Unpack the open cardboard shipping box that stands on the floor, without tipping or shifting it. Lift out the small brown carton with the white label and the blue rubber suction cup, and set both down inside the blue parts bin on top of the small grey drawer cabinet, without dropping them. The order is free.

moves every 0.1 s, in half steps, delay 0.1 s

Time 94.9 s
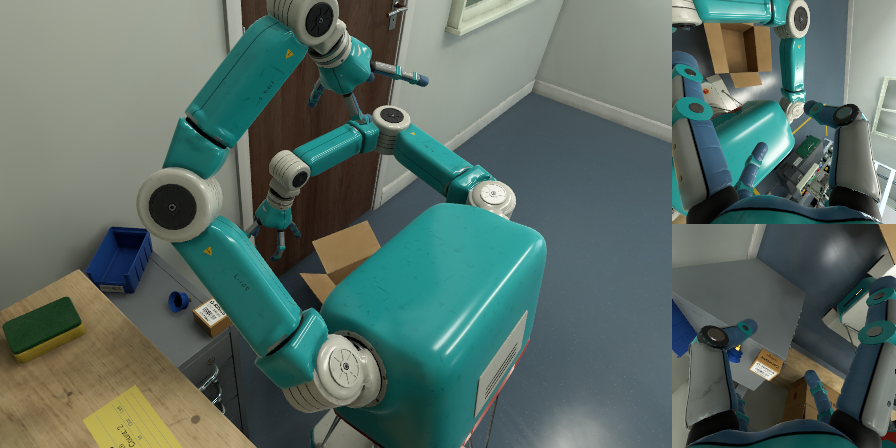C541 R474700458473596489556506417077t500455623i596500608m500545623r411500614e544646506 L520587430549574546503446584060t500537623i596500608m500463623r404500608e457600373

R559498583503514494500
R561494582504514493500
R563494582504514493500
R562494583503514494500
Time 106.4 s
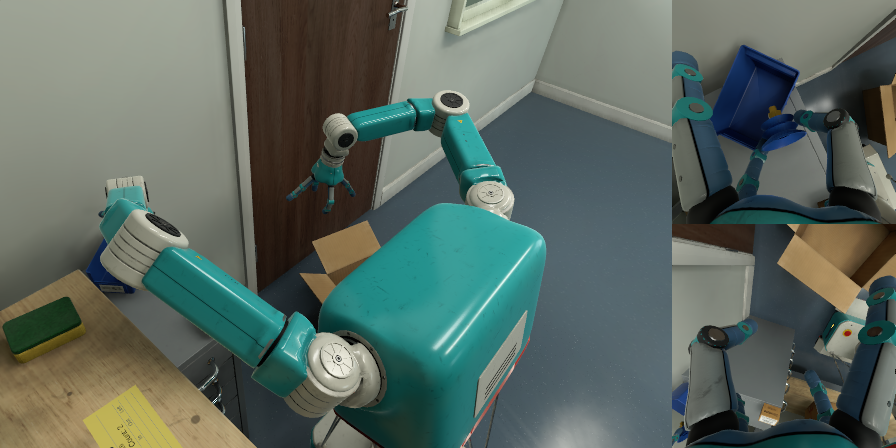C541 R505700502482598500534507406077t500455623i596500608m500545623r411500614e584642524 L398698456480590538536470589041t500523622i596500608m500469627r404500608e440625374

L458506516507468498500e496540526
L460506512506472497500e504534528
L468504511504476498500e507530528
L475504510503482500500
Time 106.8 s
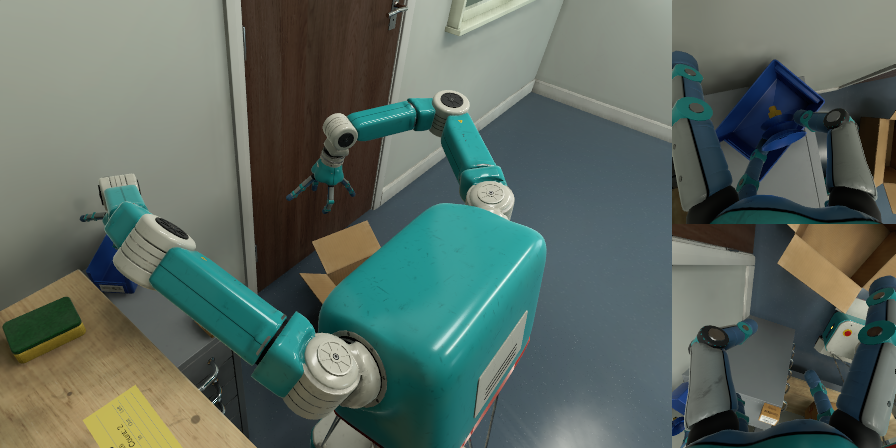C541 R505700502482598500534506406077t500455623i596500608m500545623r411500614e583642524 L389700460473589537514466593041t500523622i596500608m500469627r404500608e441633380

L479500505503486500500
L490498502
hold
hold
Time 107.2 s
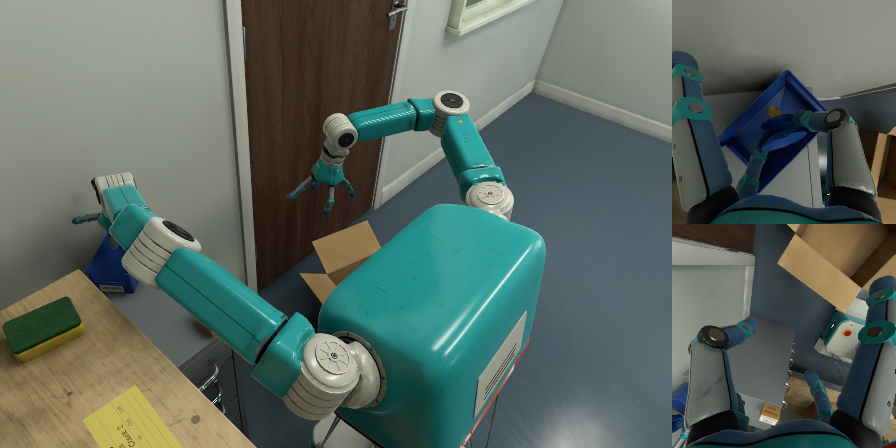C541 R505699502482598500534507406077t500455623i596500608m500545623r411500614e584642524 L385701461471589535506465593041t500523622i596500608m500469627r404500608e442638384

hold
L499514504499498501500
L495530509499496501500
L492542509499494501500
L490542508
